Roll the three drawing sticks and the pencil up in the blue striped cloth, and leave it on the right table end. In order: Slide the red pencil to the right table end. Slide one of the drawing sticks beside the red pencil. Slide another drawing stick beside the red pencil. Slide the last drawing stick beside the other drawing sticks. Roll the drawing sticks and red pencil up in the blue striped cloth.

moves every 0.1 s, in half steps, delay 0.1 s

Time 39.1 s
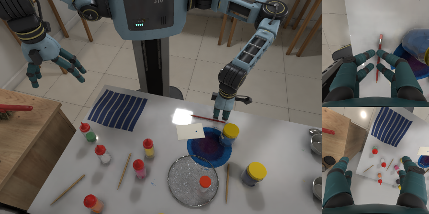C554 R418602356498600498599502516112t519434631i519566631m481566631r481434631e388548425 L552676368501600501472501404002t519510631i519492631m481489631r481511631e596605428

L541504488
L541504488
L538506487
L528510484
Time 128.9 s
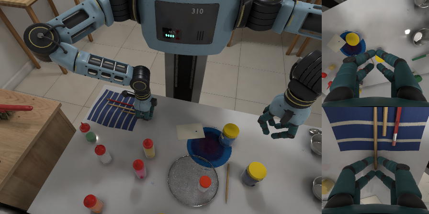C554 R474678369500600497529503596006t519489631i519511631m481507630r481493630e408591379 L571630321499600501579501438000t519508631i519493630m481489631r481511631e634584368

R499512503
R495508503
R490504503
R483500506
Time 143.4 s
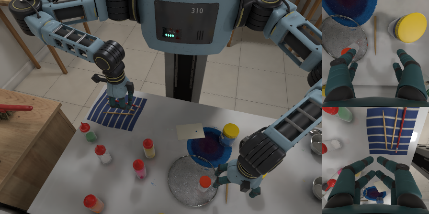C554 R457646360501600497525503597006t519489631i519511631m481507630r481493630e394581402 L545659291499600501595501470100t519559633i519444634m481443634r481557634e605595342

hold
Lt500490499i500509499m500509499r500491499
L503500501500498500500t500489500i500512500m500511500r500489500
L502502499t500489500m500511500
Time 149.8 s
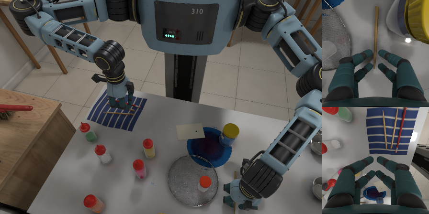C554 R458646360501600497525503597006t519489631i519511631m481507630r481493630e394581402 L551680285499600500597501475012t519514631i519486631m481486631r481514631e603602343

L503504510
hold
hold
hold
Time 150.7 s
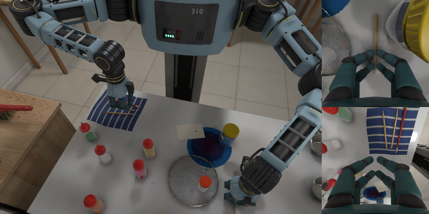C554 R457646360501600497525503597006t519489631i519511631m481507630r481493630e394581402 L552681287499600500597501475003t519509631i519490631m481491631r481510631e603603343

Lt500498500i500505500m500505500
Lt500498499i500503499m500502499r500498499
Li500503498r500499499
hold
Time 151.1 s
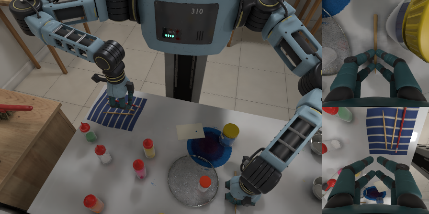C554 R457646360501600497525503597006t519489631i519511631m481507630r481493630e394581402 L552681287499600500597501475000t519507631i519492632m481493632r481507631e603603343

hold
hold
L500502500
hold
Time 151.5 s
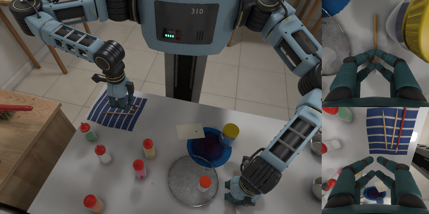C554 R457646360501600497525503597006t519489631i519511631m481507630r481493630e394581402 L552681287499600500597501475000t519507631i519492631m481493631r481507631e603603343

L499502494
L498502487500498500500
L496502479
L495502473500496500500
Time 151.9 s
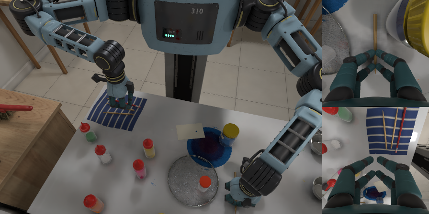C554 R457646360501600497525503597006t519489631i519511631m481507630r481493630e394581402 L552681286499600501597501475000t519507631i519492631m481493631r481507631e602603342

L494502467500494500500
L493502463500494500500
L493502463498494501500
L493502465497494499500
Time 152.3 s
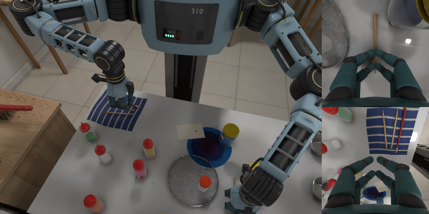C554 R457646360501600497525503597006t519489631i519511631m481507630r481493630e394581402 L550681279499600502598502479000t519507631i519493631m481493631r481507631e595604340

L494500471
L495500478497496499500
L497500486
hold
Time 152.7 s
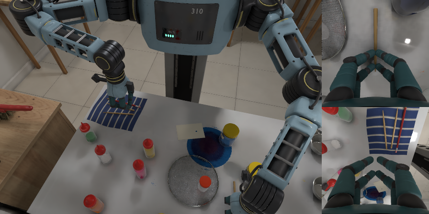C554 R457646360501600497525503597006t519489631i519511631m481507630r481493630e394581402 L550681275499600501598501481000t519507631i519493631m481493631r481507631e591604339

hold
hold
hold
L503502489500498500500
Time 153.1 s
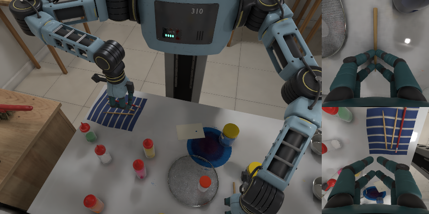C554 R457646360501600497525503597006t519489631i519511631m481507630r481493630e394581402 L549681275499600501598501481000t519507631i519493631m481493631r481507631e590604339

L509502478500496500500
L519504468500492500500
L532504461498490501500i500501500
L544504464498490501500
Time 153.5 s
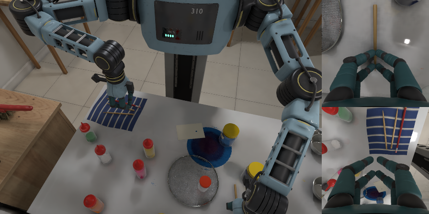C554 R457646360501600497525503597006t519489631i519511631m481507630r481493630e394581402 L551681271499600501599501484000t519507631i519493630m481493631r481507631e587604338

L554504470498490501500
L563504474497492499500
L566504480497492499500
L568504483499492498500
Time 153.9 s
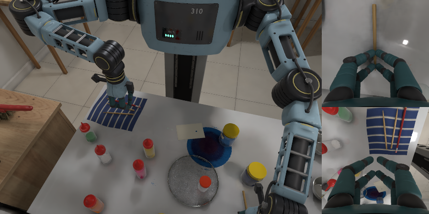C554 R457646360501600497525503597006t519489631i519511631m481507630r481493630e394581402 L561681265498600501599502490000t519506631i519492631m481493631r481507631e584604338

L570504487
L571506493
L572506501497502499500
L573506510497506499500
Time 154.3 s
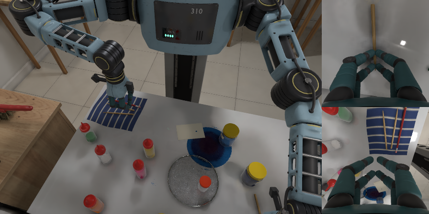C554 R457646360501600497525503597006t519489631i519511631m481507630r481493630e394581402 L570681263499600501600501492000t519506631i519492631m481493631r481507631e583604337

L572506517500510500500
L566506524500512500500
L558506533500512500500
L546506546500514500500
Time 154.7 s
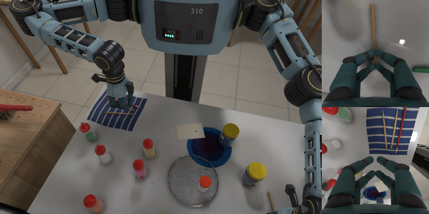C554 R457646360501600497525503597006t519489631i519511631m481507630r481493630e394581402 L581681265499600501599502487000t519506631i519492631m481493631r481507631e593604339

L538506557500516500500
L531506565500518500500
L527506570500518500500
L523504571500518500500
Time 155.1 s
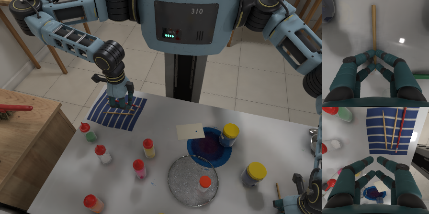C554 R457646360501600497525503597006t519489631i519511631m481507630r481493630e394581402 L587681274499600500598501478000t519507631i519492631m481493631r481507631e608603345

L524504573503518501500
L525504570503518501500
L523506571503518501500
L520506570503518501500
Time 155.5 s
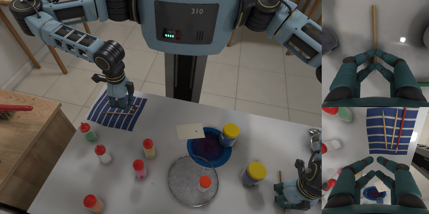C554 R457646360501600497525503597006t519489631i519511631m481507630r481493630e394581402 L590681285499600500595501468000t518507631i519492631m481493631r481507631e619601353

L517506568503516501500
L514506558500514500500
L511506548500512500500
L507506532
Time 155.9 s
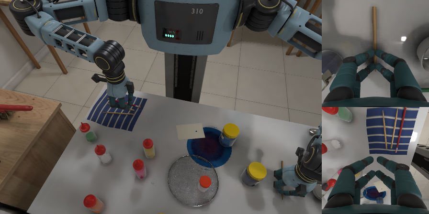C554 R457646360501600497525503597006t519489631i519511631m481507630r481493630e394581402 L593681295499600500592501460000t518507631i519492631m481493631r481507631e627599360

hold
hold
hold
hold
L504504516503504501500
